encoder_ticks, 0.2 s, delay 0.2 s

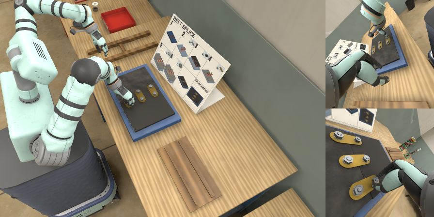R joints 154 18 -127 107 142 -80 172, 443 -33 908, -1 0 -100, 47 -88 0, 9, tips 12 25 104, 13 55 105, 6 38 52. L joints 119 106 -93 125 143 -64 -10, 426 247 1000, 0 -1 -100, -43 90 -1, 17, tips 13 -19 104, 13 -60 105, 5 -37 62. Torso joints 154. Base. Camera 287 -716 1887, 25 50 -83, 90 -44 0
3806,2257,600,3269,3663,1137,4010,9,12,25,104,13,55,105,6,38,52,3403,3250,991,3475,3679,1322,1936,17,13,-19,104,13,-60,105,5,-37,62,154,0,0,2048

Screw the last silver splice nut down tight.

3805,2257,601,3269,3662,1137,4010,18,13,18,104,13,59,105,5,37,59,3403,3250,992,3475,3679,1322,1936,17,13,-18,104,13,-60,105,5,-36,62,154,0,0,2048
